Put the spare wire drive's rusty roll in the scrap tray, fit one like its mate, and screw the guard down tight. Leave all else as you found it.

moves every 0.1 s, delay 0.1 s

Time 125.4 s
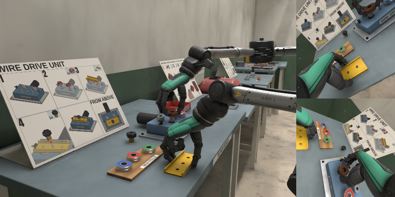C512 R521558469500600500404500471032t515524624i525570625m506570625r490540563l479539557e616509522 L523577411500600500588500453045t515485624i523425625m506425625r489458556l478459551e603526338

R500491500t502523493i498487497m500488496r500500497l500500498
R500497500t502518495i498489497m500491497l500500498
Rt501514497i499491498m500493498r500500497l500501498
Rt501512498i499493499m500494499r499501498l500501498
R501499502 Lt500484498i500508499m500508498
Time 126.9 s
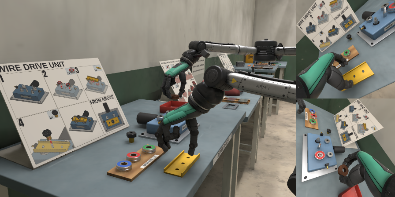C512 R527553513499600500405499468033t516522624i524570626m506570625r490543556l478542551e631510546 L520569411500600500589500454053t515489625i523421625m506421625r490458557l478459552e599525339

R509506567500499499500e511506510 L447499503500494500500e458475515
R509512562500499500500t501516496i499491498e508507506 L454499503500495500500r500501505l501501504
R508520546500499500500m500493498e504510502 L467500503500497501500r500500502l500500502
R505524527t501517496e501511500 L478501502500498501500r500500502
R502521511t501518496 L487502500500498501500l500500501
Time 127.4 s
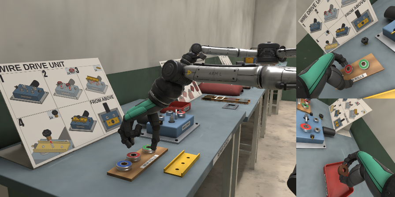C512 R532558549500600500406500466033t516522624i524570626m506570625r490543556l478542551e637513551 L494567413501600500592499462052t515487625i523420625m506420625r490460565l479461559e579513346

R500513504 L491501500
R500505500
hold
Rt501516496 L501500499
hold
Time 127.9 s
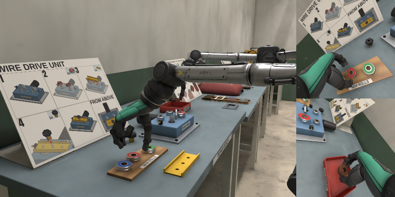C512 R532564552500600500406500466033t515522624i524570626m506570626r490543556l478542551e637516551 L490567413500600500593500463052t515487625i523420625m506420625r490460566l478461560e576512348

hold
L500500500
hold
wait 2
R500509500 L500499500500510500500
R500519499 L501500500500521500500
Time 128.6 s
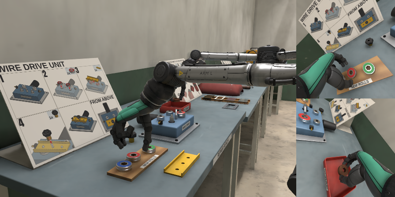C512 R532564552500600500406500466033t515522624i524570626m506570626r490543556l478542551e637516551 L490568413500600500593500462052t515487625i523420625m506420625r490460566l478461560e576512348

R501522499 L501500500500531500500
R501518500 L501500500500538500500
R500514501 L500499501500543500500
R500512500 L500499501500544500500
R500507500 L500499501501538500500
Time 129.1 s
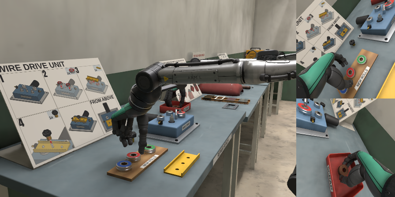C512 R532574552500600500406500466033t515522624i524570626m506570626r490543556l478542551e636521549 L491568413500600499552499415052t515487625i523420625m506420625r490460566l479461560e574510350

L500500501501528500500
L501500501501518500500
L501500500500511500500
L501500499500506500500
hold
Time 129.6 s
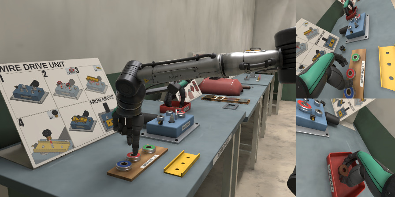C512 R532576552500600500406500466033t515522624i524570626m506570626r490543556l478542551e636522549 L491568414500600500515500401052t515487625i523420625m506420625r490460566l478461560e566505356

L500500500
hold
hold
Rt501509499i499495499m500496499 L500500500500491500500
Rt501500500i500499500m500499500 L500500499500479500500
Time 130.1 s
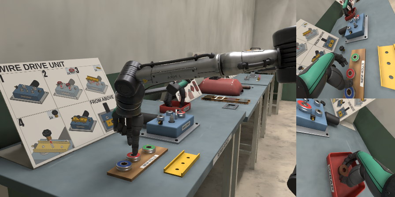C512 R532576552500600500406500466033t515522624i524570626m506570626r490543556l478542551e636522549 L490568414500600500515500401052t515487625i523420625m506420625r490460566l478461560e566505357

R501498500t500499500i500501500m500501500 L501500499499468500500
Rt500499500i500502500m500502500 L501500499499460500500
R501492500t500499500i500503500m500503500 L500498500500457501500
R500483500t500498500i500503500m500503500 L499498501501457501500
R500469500t500496500i500505500m500505500r500499504l501498502 L499499501501463501500
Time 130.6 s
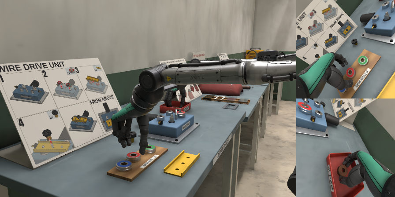C512 R532574552500600500406500466038t516520625i524573626m506573626r490543556l478542551e636521549 L490568414500600499572499430052t515487625i523420625m506420625r490460566l479461560e574510349

R499456499500501500500l501498503 L499500500500473500500
R498451499500504500500t499498500i500502500r500498507l501498506e501475505 L500500500500483500500
R497454498500508500500e500474503 L500499500500489500500
R497463499500509500500r500500503l500499503 L500500500500494500500
R497472499500508500500r500500502l500500502
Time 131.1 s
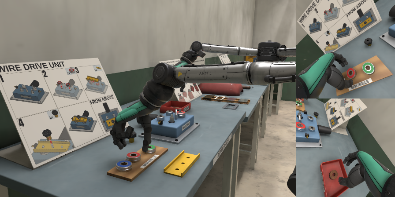C512 R531552552500600500404500474046t515516625i524578626m506577626r490540563l479539557e637511552 L490568414500600500593500462052t515487625i523420625m506420625r490460566l479461560e576511348

R498486500r500500502l500500502
R499494500500502500500
Rr500500502l500500501
hold
hold
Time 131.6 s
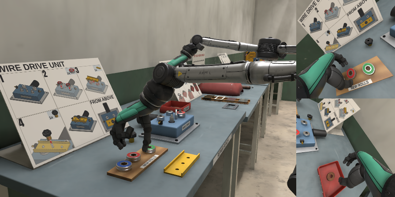C512 R530546552500600500402500480046t515516625i524578626m506577626r490541565l479539559e637507551 L490568414500600500593500463052t515487625i523420625m506420625r490460566l479461560e576510348

L501503500
L501509500
L501513500
L500513500
L500510500
L500508499
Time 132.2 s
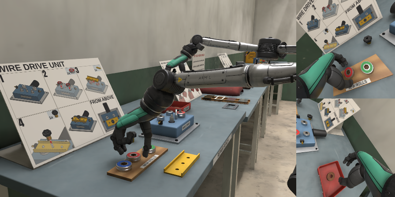C512 R530546552500600500402500479046t515516625i524578626m506577626r490541566l479539559e637507551 L490572414500600500593500462052t515487625i523420625m506420625r490460566l479461560e575510348

hold
L500502500
hold
hold
L501499500m500501500
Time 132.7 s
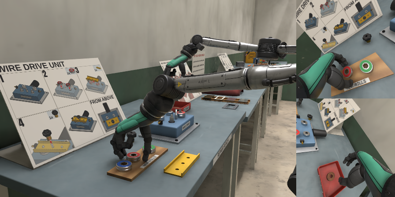C512 R530546552500600500402500479046t515516625i524578626m506577626r490541566l479539559e637507551 L490575414500600500593500463052t515487625i523420625m506420625r490460566l479461560e575510349

Lt500494500i500506500m500506500
Lt500488500i500511500m500511500
Lt500493499i500504500m500503499r500500499
Lt502477495i499511498m500511497r500500497l500500498
Lt501491498i500505499m500505499r500500499l501500500
Lt502476493i499515497m499514496r500500498l501500498
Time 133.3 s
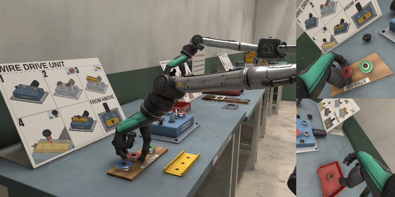C512 R530546552500600500402500479046t515516625i524578626m506577626r490541566l479539559e637507551 L490575414500600500593500463035t515477624i523428625m506427625r490460565l478461559e575510349

Lt504460483i498523493m499522492r500500497l501500497
Lt504457481i497523492m499522491
L500497500t504460483i497522493r500500497l500500498
L500492500t503465487i497519495m500518494r500500497l500500498
L500486500t503472490i498516496m500515495l500499498
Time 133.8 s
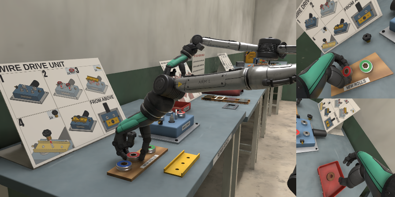C512 R530546552500600500402500479046t515516625i524578626m506577626r490541566l479539559e637507551 L490575414500600500593500462032t515476624i524430625m506430625r490460561l479461556e575510349

L500483500t502478494i498512497m500512496r500499497l501499498
L500483500t501484496i498509498m500509497l500499498
L501485500t501489498i499507499m500507498r500499498l500499498
L501490500t501491498i499505499m500505498r500499498
Lt500492499m500504499l500499499
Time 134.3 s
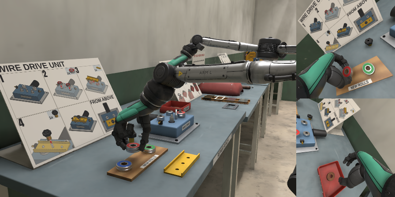C512 R530546552500600500402500479046t515516625i524578626m506577626r490541566l479539559e637507551 L490568414500600500593500462033t515478624i524429625m506430625r490459558l479459552e576510348

Lt500490498i499506499m500505499r500499499
Lt501484496i499508498m500507498r500498499
Lt502481495i499509498m500509497
L501492501
L502480504500502500500t502481496i498510498
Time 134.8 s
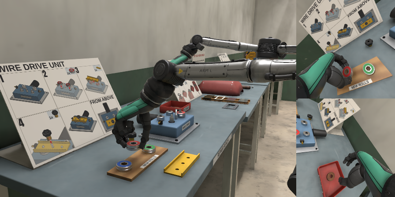C512 R530546552500600500402500479046t515516625i524578626m506577626r490541566l479539559e637507551 L490567414500600500593500462033t515478624i524430625m506430625r490457556l478458551e576510348

L508469515500507500500
L516464530500515500500
L525471544499522500500
L530483553500527500500t501483496i499509498
L532493558500529500500t501485497m500508498
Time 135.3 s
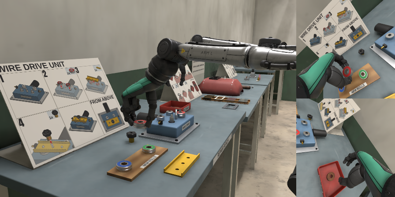C512 R530546552500600500402500479046t515516625i524578626m506577626r490541566l479539559e637507551 L496553425500600500584500445033t515478625i524430626m506430625r490457556l478458551e574508349

L532498559500530499500i499508498m500507498
Re500501500 L532500559500530499500t501486497e477486524
L532500559501529500500t501487497i499507498e476483528
L528500552501526500500m500506498
L524504542501521499500
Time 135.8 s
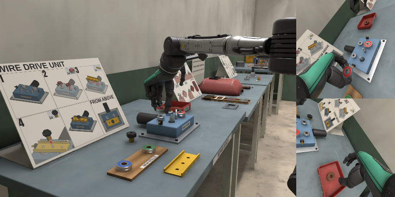C512 R530546552500600500402500479046t515516625i524578626m506577626r490541566l479539559e637507551 L513551456500600499544500410033t515478625i524430625m506430625r490457556l478458551e563502360

L516508528501514499500t501484496i499508498m500508497
L509510516501508500500t501481495i499510498m500509497
L503509506t502480495
L501506501t502479495i498511498m500510497
L501504500
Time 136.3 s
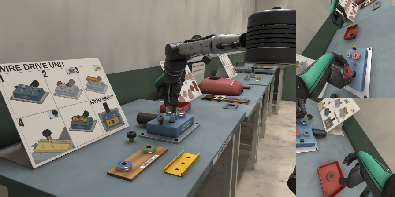C512 R530546552500600500402500479046t515516625i524578626m506577626r490541566l479539559e637507551 L520555469500600500522500402033t515478624i524430625m506430625r490457556l478458551e557499369

Lt501481495i498510497m500509497
Lt501482496i498510498
Lt501483496i499509498m500508497
hold
Lt501484497
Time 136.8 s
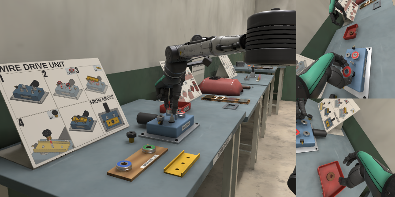C512 R530546552500600500402500479046t515516625i524578626m506577626r490541566l479539559e637507551 L520557469500600500522500403033t515478624i524430626m506430625r490457556l478458551e557500369

L500500500i498508498
L500506500500501500500m500507498
L499512500500502500500t501485496
L500514499t501485497
L500513499
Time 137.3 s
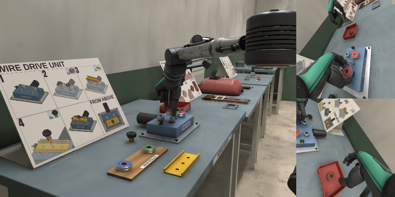C512 R530546552500600500402500479046t515516625i524578626m506577626r490541566l479539559e637507551 L520559469500600500521500402033t515478625i523430625m506430625r490457556l478458551e557500369

L501510500t502484496i499508498
L500508500t501483496i499509498m500508497
L500505500
L500502500t501482496
hold
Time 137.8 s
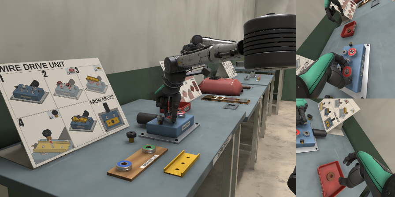C512 R530546552500600500402500479046t515516625i524578626m506577626r490541566l479539559e637507551 L520564469500600500521500402033t515478624i524430625m506430625r490457556l478458551e557502370

hold
Lt501487497i499507498m500506498
Lt500496500i500502500m500502500
L500499500t500501500i500499500m500499500
L500497500t500501500i500498500m500499500
L500488500t500501500i500498500m500498500e501494498
L500477499t500502500i500498500m500498500
L501471493500497500500t500506500i500494500m500494500r500501502l500501501
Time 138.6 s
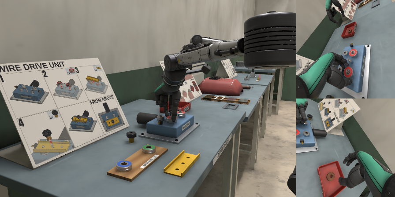C512 R530546552500600500402500479046t515516625i524578626m506577626r490541566l479539559e637507551 L520561469500600500521500402038t515480625i524427625m506428625r490457556l478458551e557501369

L502473483500492500500t500505500m500494500r500502504
L502481463500484500500t500503500r500503505l501502505
L503491446500477500500r500501506l501501504
L504498437500473500500
L504500435499472500500r500499503l500500502
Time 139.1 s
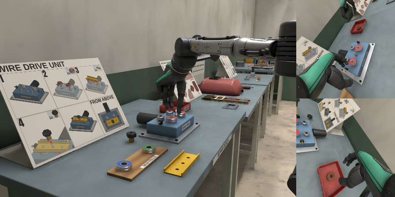C512 R530546552500600500402500479046t515516625i524578626m506577626r490541566l479539559e637508551 L521552452500600501545501411049t515485625i524422625m506422625r490459562l479460556e566504356

L503500435499471499500t500499500r500500502e549531467
L504501436499472499500l500500502e550531473
L504506440499474499500r500501501l500500502e548527480
L503514445499476499500r500501501e544520486
L502526461499483500500e534512491
